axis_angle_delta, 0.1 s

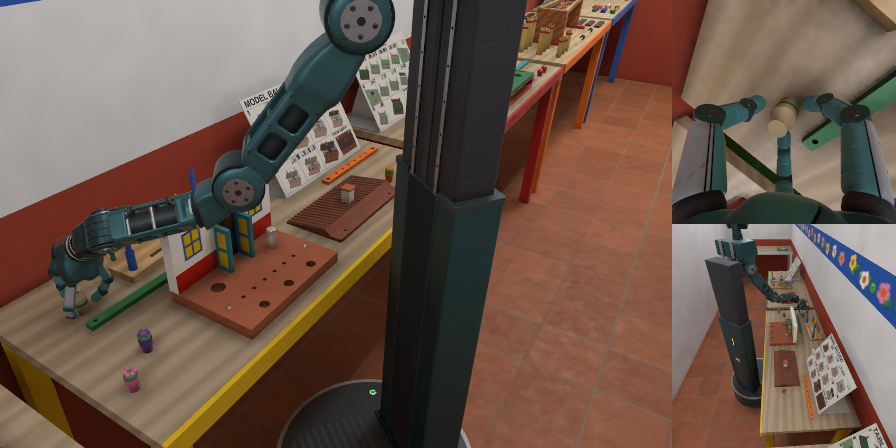R 610 -204 33, 20 -20 -96, -68 68 -28, 50, tips 0 -33 153, 29 17 152, -29 17 152. Base. Camera 424 821 774, -30 -79 -53, -94 35 0

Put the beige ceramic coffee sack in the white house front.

position: 0.0 0.0 0.0; rotation: -0.53 -0.84 -0.12 0.1; gripper: 5.0; thumb: 0.0 0.0 0.0; index: 0.0 0.0 0.0; middle: 0.0 0.0 0.0
base: 0.0 0.0 0.0
